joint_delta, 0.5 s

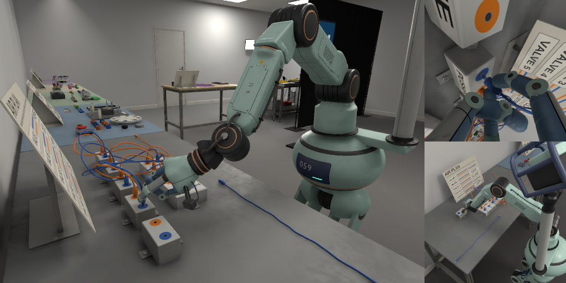R joints -10 51 87 -107 38 137, 710 -15 78, 69 -47 -55, 47 -29 83, 19, tips 0 29 103, 11 -2 142, -11 -2 142. Torso joints 286. Base. Camera 876 538 390, -53 -80 -30, -84 55 1

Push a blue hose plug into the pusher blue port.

R500508496493501508485t500500500i481499490m519499490 B500500500
